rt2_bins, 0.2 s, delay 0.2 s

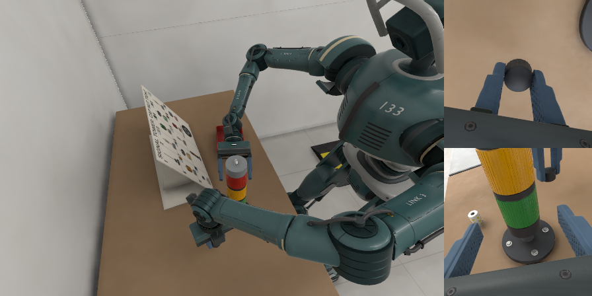R 452 -64 120, 21 93 -29, 98 -22 1, 85. L 562 109 69, -1 1 -100, -97 -23 1, 29. Base. Camera 571 388 757, -12 -67 -73, -97 23 -5

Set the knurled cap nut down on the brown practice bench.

0 128 128 128 128 128 128 58 127 128 120 128 128 128 202 128 128 128
